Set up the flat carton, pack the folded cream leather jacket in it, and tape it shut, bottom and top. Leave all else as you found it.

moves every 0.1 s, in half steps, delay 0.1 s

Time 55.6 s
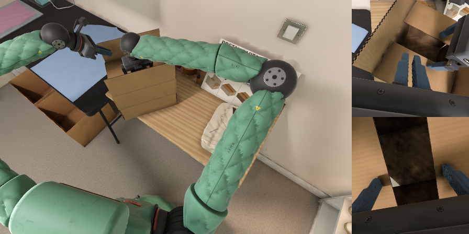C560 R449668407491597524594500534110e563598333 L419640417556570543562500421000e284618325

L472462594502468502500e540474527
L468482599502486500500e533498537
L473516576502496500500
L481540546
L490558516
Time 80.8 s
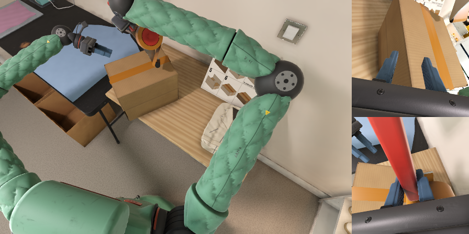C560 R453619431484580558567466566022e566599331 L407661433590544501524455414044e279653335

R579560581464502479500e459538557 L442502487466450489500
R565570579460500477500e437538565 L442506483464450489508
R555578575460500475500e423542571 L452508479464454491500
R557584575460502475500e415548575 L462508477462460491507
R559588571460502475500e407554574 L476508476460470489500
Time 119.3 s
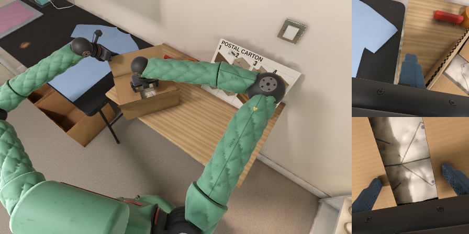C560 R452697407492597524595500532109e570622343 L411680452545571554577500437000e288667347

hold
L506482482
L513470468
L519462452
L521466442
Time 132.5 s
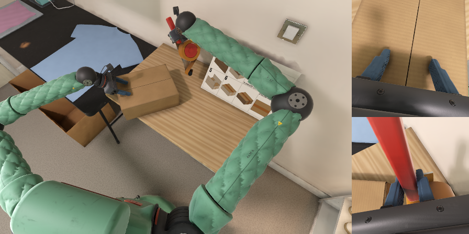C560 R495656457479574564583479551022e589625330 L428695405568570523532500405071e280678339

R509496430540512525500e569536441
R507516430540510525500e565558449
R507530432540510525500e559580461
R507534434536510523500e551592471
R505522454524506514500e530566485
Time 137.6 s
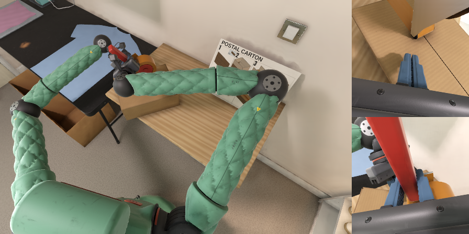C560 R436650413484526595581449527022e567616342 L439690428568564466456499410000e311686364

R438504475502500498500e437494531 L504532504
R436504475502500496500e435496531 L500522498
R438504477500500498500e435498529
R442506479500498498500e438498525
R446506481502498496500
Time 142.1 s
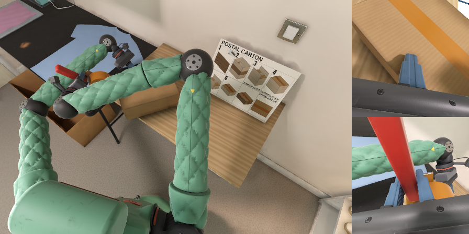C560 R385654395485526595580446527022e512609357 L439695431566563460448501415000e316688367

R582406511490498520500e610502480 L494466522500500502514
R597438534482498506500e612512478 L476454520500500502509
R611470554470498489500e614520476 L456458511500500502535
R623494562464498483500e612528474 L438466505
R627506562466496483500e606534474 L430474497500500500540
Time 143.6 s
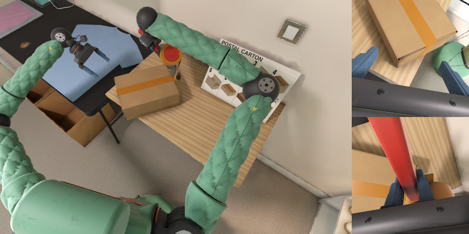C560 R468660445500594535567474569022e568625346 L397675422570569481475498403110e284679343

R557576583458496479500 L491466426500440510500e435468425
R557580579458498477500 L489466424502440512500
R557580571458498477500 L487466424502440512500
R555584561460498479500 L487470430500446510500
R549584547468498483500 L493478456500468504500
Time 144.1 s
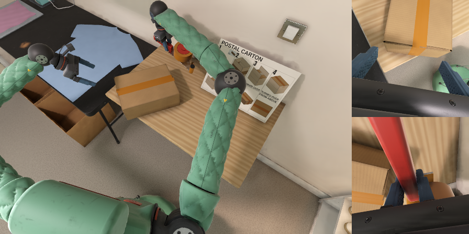C560 R485685468518598492561495579022e541639364 L393666400560576523536500407110e265668318

R539584533478498486500 L500490484500490500500
R530588521488498490500 L502496496500498500500
R520590508496500494500
R514588502
R512586500
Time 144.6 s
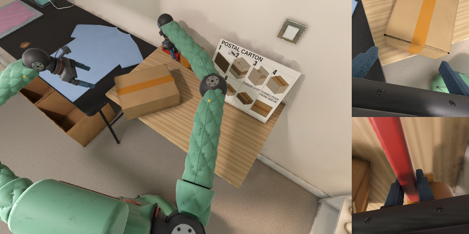C560 R492708474523595482560501580022e534650368 L392665399559576527541500409110e264667316

R510566500
R508548500
R504524500
R502512496
hold
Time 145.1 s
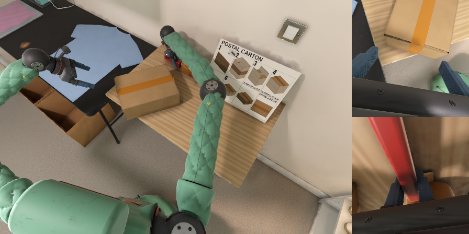C560 R494723475524595482560500580022e535660369 L392665399559576526541500409110e264667316

hold
R500494498500500498500
R502494498498500496500
hold
hold
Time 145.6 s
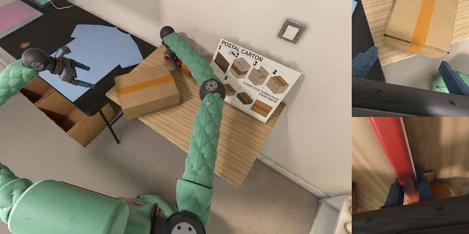C560 R494723475525595481560500580022e534660369 L392665399559576526541500409110e264667316

hold
hold
R502494496
R502492494
hold
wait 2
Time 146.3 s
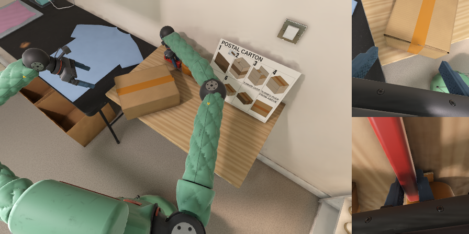C560 R494723474525595482560500580022e535659369 L392665399559576526541500409110e264667316

R502500498500500500528
R502496498
R504466496
R502434496
R502416496
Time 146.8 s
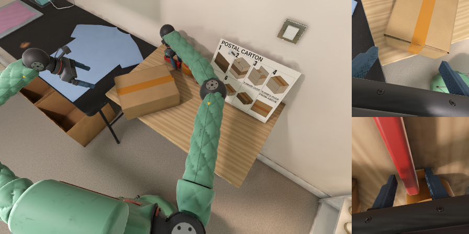C560 R494719475524595482560500580050e535658369 L392665399559576526541500409110e264667316

R502410494
R508406484502498504500
R515406470506498510514e528454482
R523420454512494522500e575442461 Le506500508
R525432438519490534526e613434440
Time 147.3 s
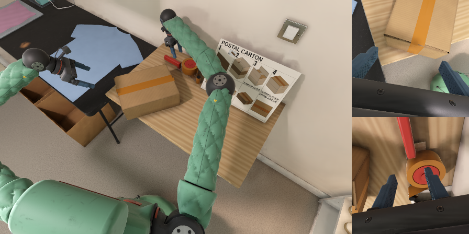C560 R496695470520597485558501581050e540645365 L392665399559576526541500409110e264667316

R531442427521488542500e633446424
R531444421521488544514e637480418
R529444418523488544500
R531442417523488544511
R533440415523486544500
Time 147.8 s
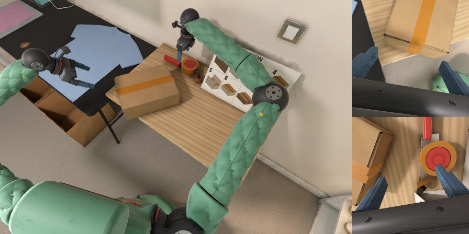C560 R504678448479597508547502588098e585635338 L392665398559576527541500409110e263667316

R536438413523486546512
R536436411523486546500e602554408
R533438415521488544500e588552410
R523456440515492532500e555542441
R510482474e518524482 L502498500
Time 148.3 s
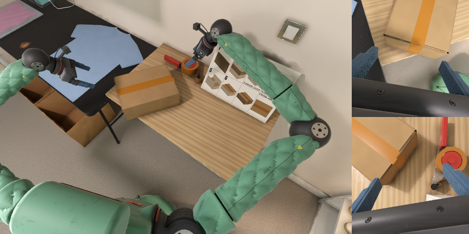C560 R512663428445581522537500593110e610644315 L392665398559576527541500409110e263667316

Re496506508
hold
hold
hold
hold
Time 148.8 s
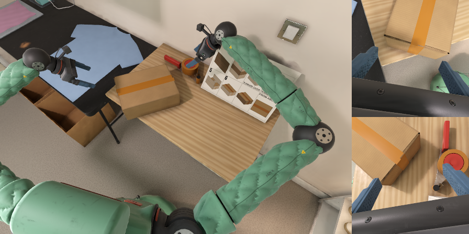C560 R513663427443579522536500593110e613646311 L392665399559576526541500409110e264667316

hold
L500498498
hold
R500496498
hold
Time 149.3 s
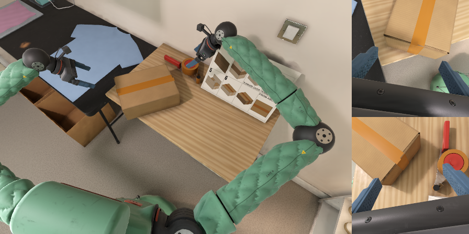C560 R513663427443579522536500593110e613647311 L392665399559576526541500409110e264667316

hold
hold
hold
hold
hold
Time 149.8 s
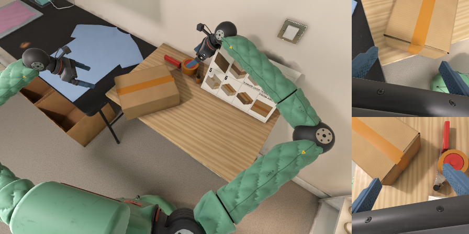C560 R513663427443579522536500593110e613646311 L392665399559576526541500409110e264667316

done
